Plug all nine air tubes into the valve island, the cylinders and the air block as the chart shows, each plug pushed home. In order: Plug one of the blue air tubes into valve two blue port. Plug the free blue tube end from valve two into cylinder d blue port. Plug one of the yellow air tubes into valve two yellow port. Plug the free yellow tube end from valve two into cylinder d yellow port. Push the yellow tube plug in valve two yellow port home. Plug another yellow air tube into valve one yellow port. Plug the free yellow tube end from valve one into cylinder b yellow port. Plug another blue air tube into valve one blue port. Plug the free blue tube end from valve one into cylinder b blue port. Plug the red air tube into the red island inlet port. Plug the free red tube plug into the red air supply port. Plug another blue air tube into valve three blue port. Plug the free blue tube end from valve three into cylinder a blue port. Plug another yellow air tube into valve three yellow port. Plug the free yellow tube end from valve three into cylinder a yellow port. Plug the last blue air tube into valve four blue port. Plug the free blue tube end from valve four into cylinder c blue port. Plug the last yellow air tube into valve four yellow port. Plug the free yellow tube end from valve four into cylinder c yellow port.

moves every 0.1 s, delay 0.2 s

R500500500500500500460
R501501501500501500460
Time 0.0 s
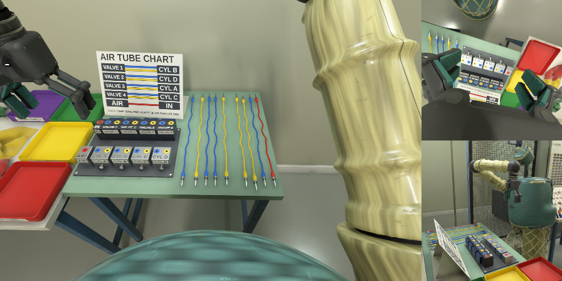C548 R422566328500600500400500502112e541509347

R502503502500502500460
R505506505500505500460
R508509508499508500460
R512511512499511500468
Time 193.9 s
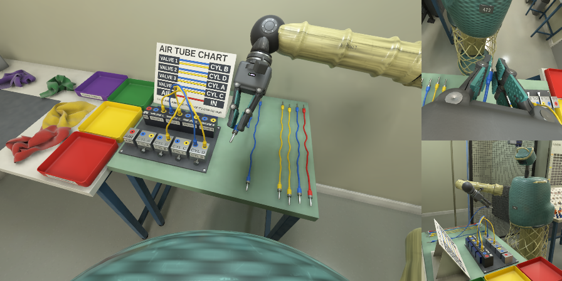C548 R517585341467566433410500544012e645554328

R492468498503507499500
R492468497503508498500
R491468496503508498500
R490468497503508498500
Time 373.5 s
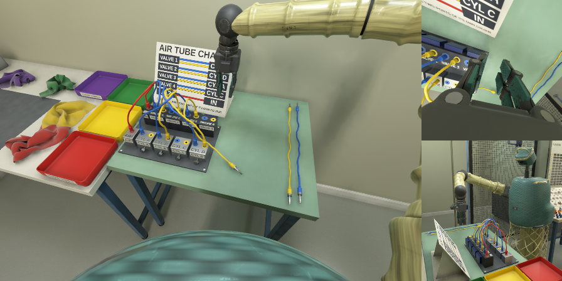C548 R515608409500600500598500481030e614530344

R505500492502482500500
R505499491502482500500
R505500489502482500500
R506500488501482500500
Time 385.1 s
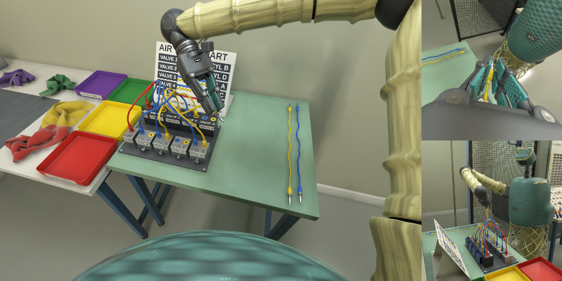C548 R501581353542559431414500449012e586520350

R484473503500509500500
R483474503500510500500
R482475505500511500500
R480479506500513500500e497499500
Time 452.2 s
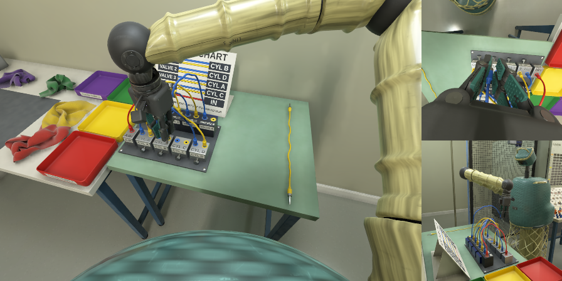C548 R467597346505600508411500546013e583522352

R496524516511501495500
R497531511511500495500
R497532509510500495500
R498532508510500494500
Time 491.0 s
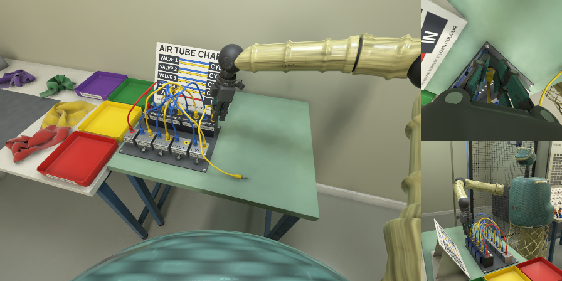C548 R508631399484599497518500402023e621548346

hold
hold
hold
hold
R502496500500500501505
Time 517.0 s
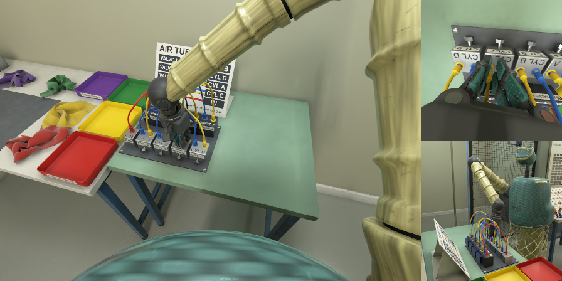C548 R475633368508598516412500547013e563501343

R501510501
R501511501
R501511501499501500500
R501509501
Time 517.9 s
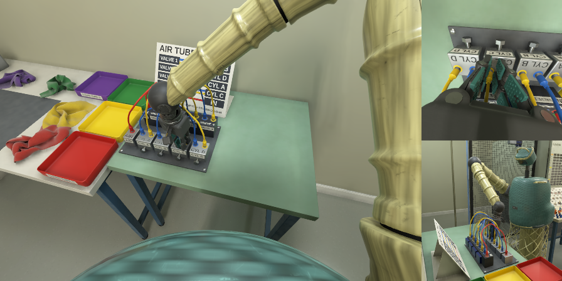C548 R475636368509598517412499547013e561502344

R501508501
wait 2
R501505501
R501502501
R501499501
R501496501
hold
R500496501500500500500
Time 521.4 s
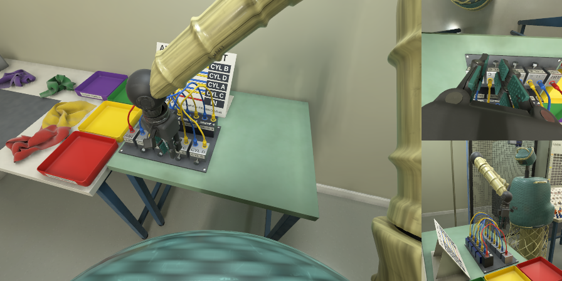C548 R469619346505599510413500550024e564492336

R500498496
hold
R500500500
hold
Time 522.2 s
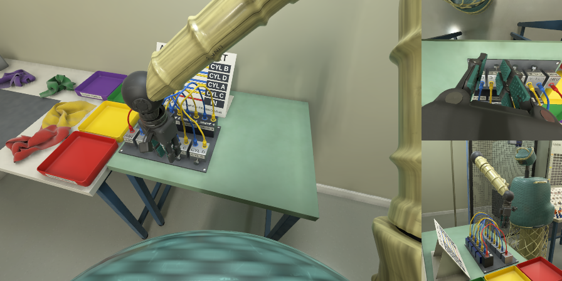C548 R469618343506599509414500552040e563490335

R520494489499505501540
R526492487498507501529e527491488
R531490486497507502500
R533490486497507502500
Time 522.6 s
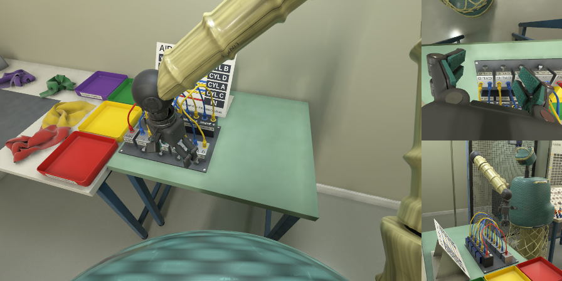C548 R476616339505600507418500557107e569489333

R533492488498508501500
R533494490498508501500
R532494491498507501500e535495483
R533496493499507500500
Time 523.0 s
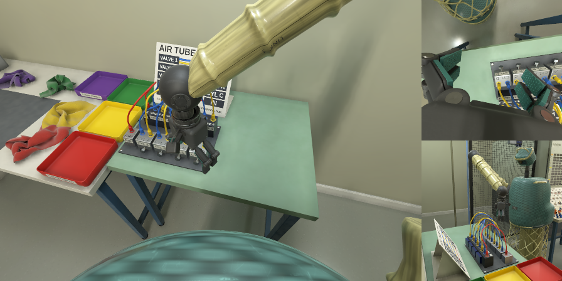C548 R490612334503600504425499566112e585486327

R533498495499507500500
R533498497499506500500
R536498499499506500500
R537497500499506500500
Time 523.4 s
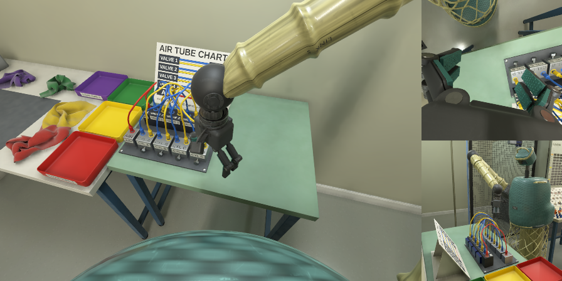C548 R505611331501600502432499573112e601485319

R537498500499506500500
R537498502500506499500
R536498504500506499500
R535498504500506500500
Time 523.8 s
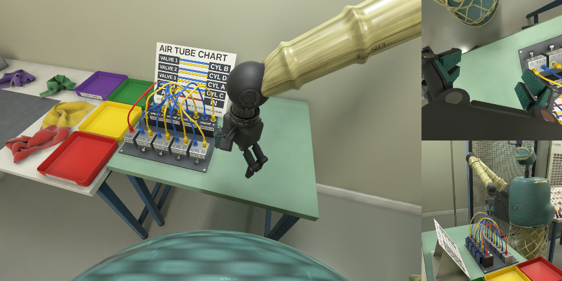C548 R521610331500600500439500579112e619488311

R535499502500506500500
R531499502500505500500
R525498502499504499500
R518498501500503499500
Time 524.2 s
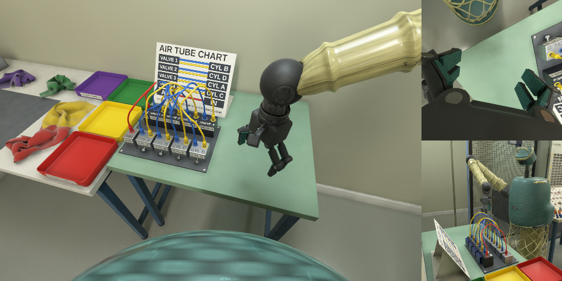C548 R536609332499600500446499584112e635493300

R511499501500502499500
R505500500
hold
hold
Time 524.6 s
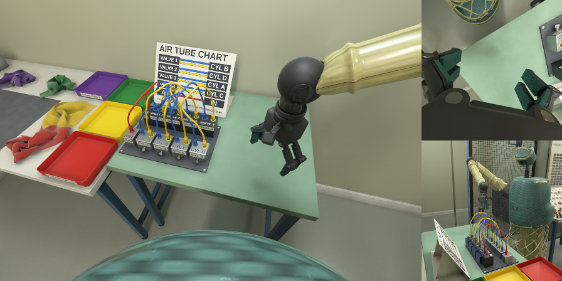C548 R544609332500600500450500587112e644497293

hold
R500499500
hold
hold
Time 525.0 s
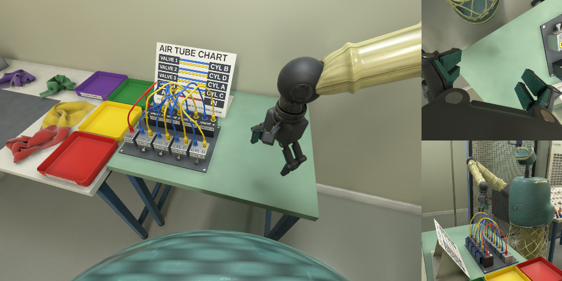C548 R544609332500600500450500586112e643497293

hold
hold
hold
hold
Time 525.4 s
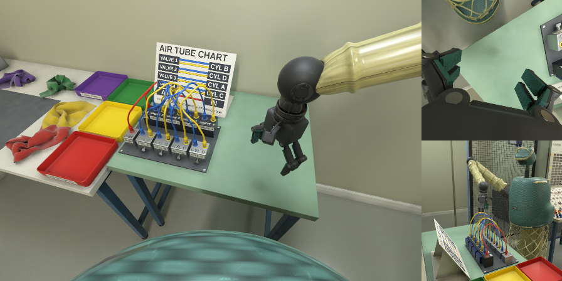C548 R544609332500600500450500586112e644497293

hold
hold
hold
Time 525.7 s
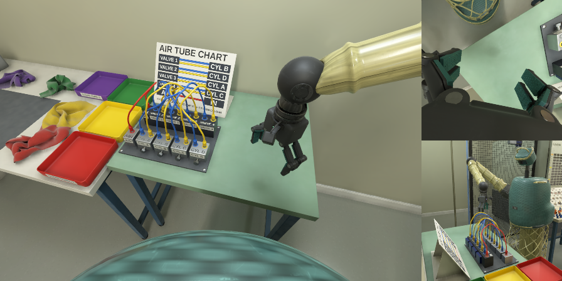C548 R544609332500600500450500586112e644497293

hold
hold
hold
hold
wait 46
done
